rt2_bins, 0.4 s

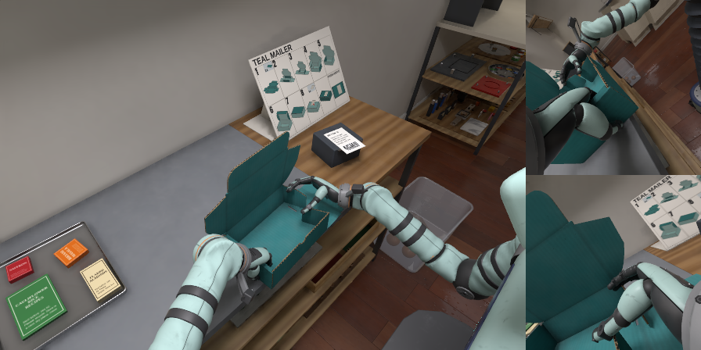R 548 -156 926, 38 91 -17, 92 -38 6, 61, tips 4 -10 102, 17 60 105, 6 68 107. L 471 52 866, 0 0 -100, -6 100 0, 3, tips 13 -35 102, 17 -51 104, 4 -51 104. Base. Camera 170 332 1575, 52 -51 -68, -70 -72 0

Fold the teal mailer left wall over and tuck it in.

0 129 128 130 126 121 128 66 128 128 128 128 128 128 128 128 128 129 127 133 127 127 128 255 128 128 128 128 128 128 128 128 128 128 128 128
